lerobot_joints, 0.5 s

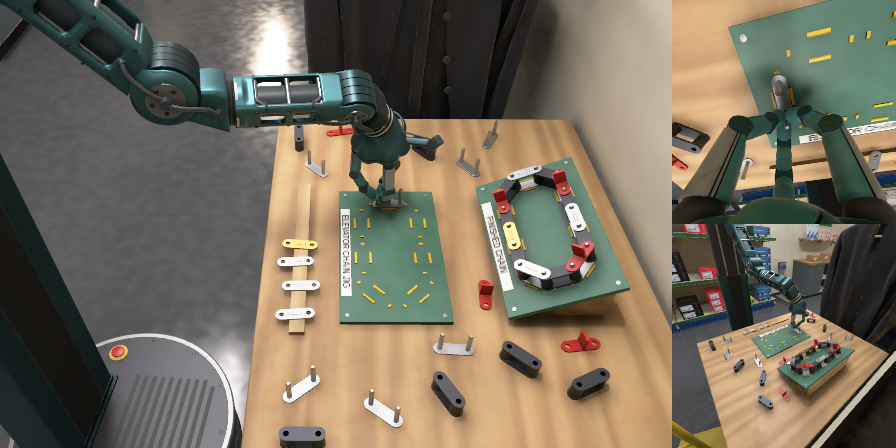R joints -15 30 56 27 -55 132, 574 175 36, 3 -2 -100, -60 -80 -1, 0, tips 0 -6 152, 9 5 152, -8 5 152. Torso joints 811. Base. Camera 561 -631 752, -6 71 -70, 100 8 1
{"j1.pos": -15.4, "j2.pos": 30.1, "j3.pos": 56.4, "j4.pos": 27.2, "j5.pos": -55.0, "j6.pos": 131.9, "grip.pos": 0, "thumb_x.pos": 0.0, "thumb_y.pos": -5.5, "thumb_z.pos": 151.7, "index_x.pos": 9.0, "index_y.pos": 5.2, "index_z.pos": 151.8, "middle_x.pos": -8.0, "middle_y.pos": 4.6, "middle_z.pos": 151.6, "t1.pos": 811.0, "forward.pos": 0.0, "left.pos": 0.0, "turn_left.pos": 0.0}

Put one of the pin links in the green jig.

{"j1.pos": -15.4, "j2.pos": 29.8, "j3.pos": 56.6, "j4.pos": 27.2, "j5.pos": -55.0, "j6.pos": 131.9, "grip.pos": 13, "thumb_x.pos": 1.0, "thumb_y.pos": 12.4, "thumb_z.pos": 139.8, "index_x.pos": -22.0, "index_y.pos": -10.8, "index_z.pos": 125.9, "middle_x.pos": 20.1, "middle_y.pos": -5.4, "middle_z.pos": 130.5, "t1.pos": 811.0, "forward.pos": 0.0, "left.pos": 0.0, "turn_left.pos": 0.0}
